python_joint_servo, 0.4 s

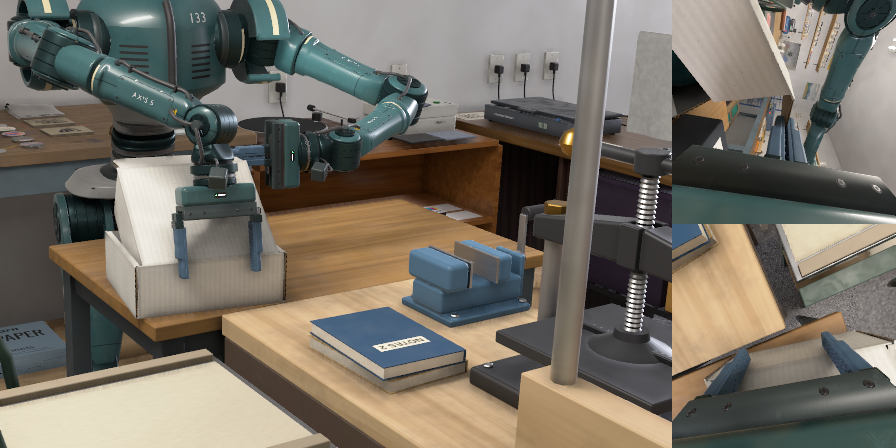R joints 93 5 -114 45 101 -65 -138, 651 -82 72, 22 0 -98, -4 -100 0, 100. L joints 64 45 -81 98 -12 41 -14, 442 4 189, -6 -100 -1, -5 -1 100, 2. Torso joints 419. Base. Camera 2058 -593 561, -86 43 -27, 44 90 4
right.servo_j([1.618, 0.095, -1.994, 0.789, 1.759, -1.141, -2.409])
right.gripper.move(0.100)
left.servo_j([1.110, 0.789, -1.422, 1.705, -0.202, 0.724, -0.242])
left.gripper.move(0.002)
torso.move(0.419)
base.move(0.000, 0.000, 0.000)

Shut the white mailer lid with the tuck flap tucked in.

right.servo_j([1.618, 0.095, -1.995, 0.789, 1.760, -1.142, -2.407])
left.servo_j([1.093, 0.785, -1.405, 1.699, -0.221, 0.731, -0.298])
left.gripper.move(0.000)
